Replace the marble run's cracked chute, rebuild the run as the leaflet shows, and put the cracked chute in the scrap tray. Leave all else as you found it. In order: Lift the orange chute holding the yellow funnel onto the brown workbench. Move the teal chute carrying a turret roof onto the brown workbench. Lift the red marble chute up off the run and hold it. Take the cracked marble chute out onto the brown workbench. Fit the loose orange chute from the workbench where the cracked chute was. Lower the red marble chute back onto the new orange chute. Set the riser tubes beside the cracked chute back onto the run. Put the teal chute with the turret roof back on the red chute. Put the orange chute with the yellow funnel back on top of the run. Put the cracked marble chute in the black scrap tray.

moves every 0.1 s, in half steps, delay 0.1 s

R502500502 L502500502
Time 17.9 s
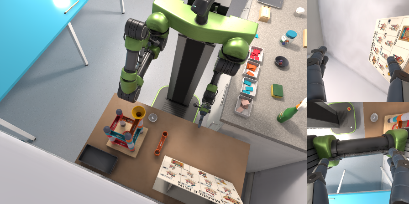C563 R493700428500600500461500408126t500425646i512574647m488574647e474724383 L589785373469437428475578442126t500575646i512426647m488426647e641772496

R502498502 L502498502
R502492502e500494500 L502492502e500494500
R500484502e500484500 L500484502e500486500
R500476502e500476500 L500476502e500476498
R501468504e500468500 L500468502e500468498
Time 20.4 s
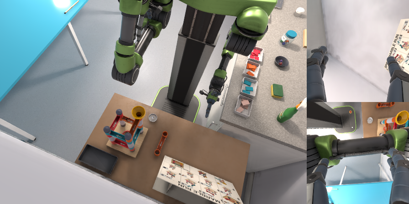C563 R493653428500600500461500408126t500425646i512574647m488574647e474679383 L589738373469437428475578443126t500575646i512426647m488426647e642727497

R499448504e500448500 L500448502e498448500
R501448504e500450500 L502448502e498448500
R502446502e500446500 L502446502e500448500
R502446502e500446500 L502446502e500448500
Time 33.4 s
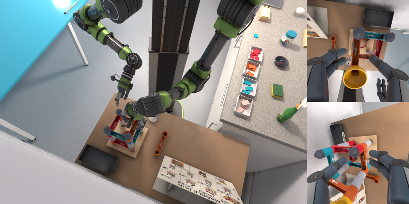C563 R461742379475590463536544582049t500466645i512532646m488532646e417678467 L481722337488599491408492537048t500533646i512468647m488468647e559706391

L496586503513502476500
L495590507505502480500
L499580508498500486500
L503562508497500492500
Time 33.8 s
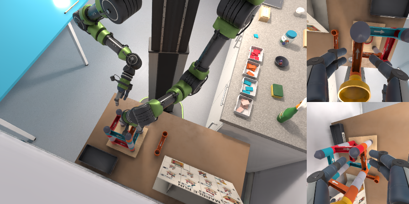C563 R460742379475590463536544582049t500466645i512532646m488532646e417678467 L480737337502600499408502538048t500533646i512468647m488468647e555704389

L503536506497500496500
hold
L502504500
hold
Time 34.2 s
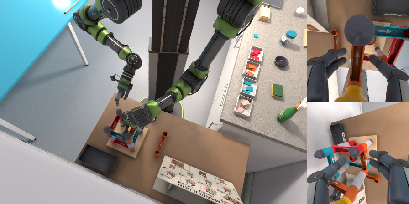C563 R461742379475590463536544582049t500466645i512532646m488532646e417678467 L480743338505600498408505538048t500533646i512468647m488468647e556705390

hold
hold
L502500500t500491500i500508500m500508500
L502502500t500488500i500512500m500512500
L502504498t500488500i500512500m500512500
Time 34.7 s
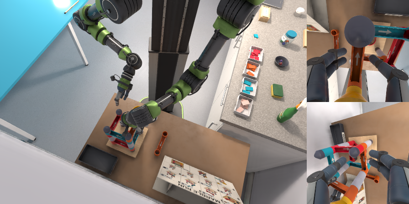C563 R461742379475590463536544582049t500466645i512532646m488532646e417678467 L480743338505600498408505538046t500532646i512469647m488469647e556705390

L502504498t500496499i500503500m500503500
Lt500486495i500510497m500510497
Lt500496499i500502499m500502499
L502498502t500490497i500509498m500509498
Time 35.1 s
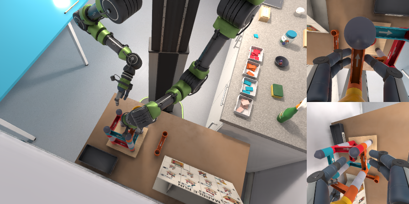C563 R461742379475590463536544582049t500466645i512532646m488532646e417678467 L480744337505600498408505538024t500520645i512479646m488479646e555705390

L502494502t500483493i500515495m500515495
L502482502t500478491i500518494m500518494
L504468501t500480491i500516494m500516494
L510452499t500482493m500515495
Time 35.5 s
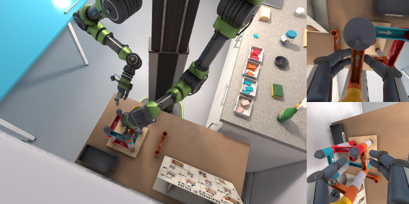C563 R461742379475590463536544582049t500466645i512532646m488532646e417678467 L480744337505600498408505538021t500518644i512480646m488481646e555705390

R502498500 L520448499500502500500t500483493i500515495
R502498486500500502500 L534470498500504500500i500514495m500514495
R500496470501502504500 L551500499500506500500t500484494
R499494458503504504500 L563526498500506500500t500485494m500513495
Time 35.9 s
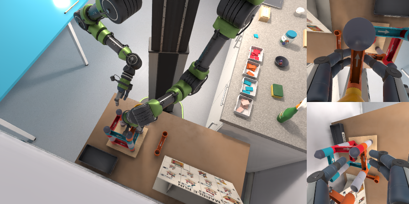C563 R460742378475590463536544582049t500466645i512532646m488532646e420678469 L482736337505600497408505539021t500518644i512480646m488480646e556704389

R505490430515508508500 L579548496500506500500i500513496
R509490400529512512500 L595570496500508500500m500513496
R511490368543510508500 L606586494500508500500
R509494350553508499500 L608594492500510500500
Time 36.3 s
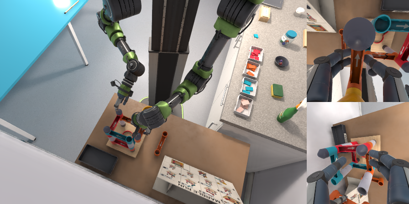C563 R461741368469591471538539584049t500466645i512532646m488532646e447691475 L494743336504600497410505543021t500518644i512480646m488480646e563708393

R502498349552500485500 L608598490500510500500
R488502359548494476500 L610600492500510498500
R475504382538492475500 L612600492500510498500
R470504407527492479500 L613600497500510498500t500486495
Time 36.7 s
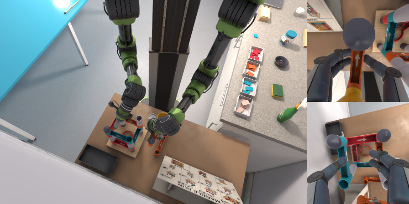C563 R462742344474596500541511591049t500466645i512532646m488532646e471711443 L513760334504600497412505548021t500518644i512480646m488480646e573711400

R476502440518496486500 L616600495500510500500
R486500470 L618600493500510500500
L616602493498510500500i500512496
L612604494498510498500
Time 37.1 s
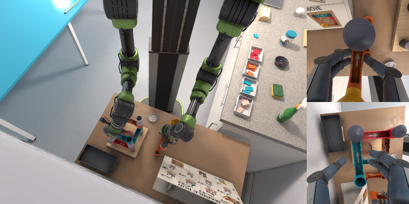C563 R458742331483598513539494592049t500466645i512532646m488532646e474714423 L532777333504600497415504553021t500519644i512480646m488480646e579713404

L599602497498510498500
L585596499500508498500
L559588500500508498500
L532580500500506500500
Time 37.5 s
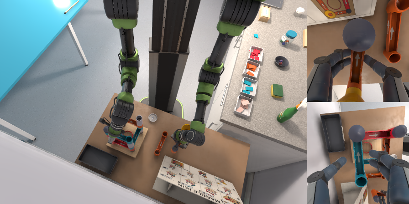C563 R458742331483598513539494592049t500466645i512532646m488532646e474714422 L549795332504600497418505558021t500519644i512480646m488480646e581713404

L512568502
L504554503t500487495m500512496
L502534502
hold
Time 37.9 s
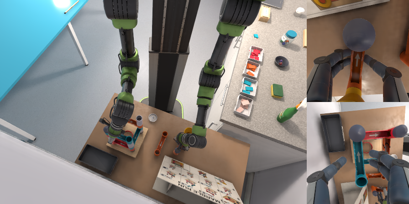C563 R458742331483598513539494592049t500466645i512532646m488532646e474714422 L553807332503600497420504560021t500519644i512480646m488480646e581712399

hold
L502504502
Lt500485495i500513496m500513496
hold
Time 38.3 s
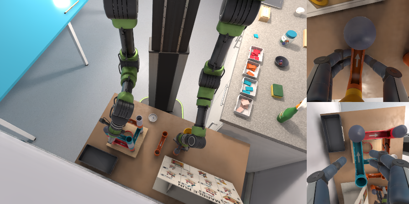C563 R458742331483598513539494592049t500466645i512532646m488532646e474713422 L553809332504600497420505560021t500519644i512481646m488481646e581711398

hold
hold
R500498502
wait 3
R501514504
R503532506498498502500
R505546507
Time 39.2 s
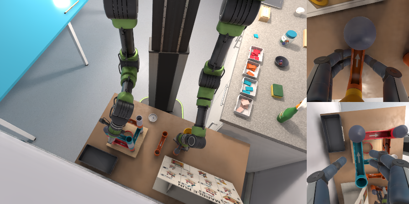C563 R457743331483598513539494592049t500466645i512532646m488532646e474714422 L553809332504600497420505560021t500519644i512481646m488481646e581711398

R505550507
R504546503
R502536502
R500522502
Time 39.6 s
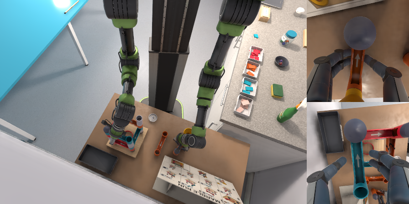C563 R458752332482598512538495592049t500466645i512532646m488532646e474713426 L553809332504600497420505560021t500519644i512481646m488481646e581711398

R500510502
hold
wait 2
R502500500500500498500t500504500i500496500m500496500 L502502502t500489496i500509497m500509497
R502502500t500512500i500488500m500488500 L502500502t500496499i500503499m500503499
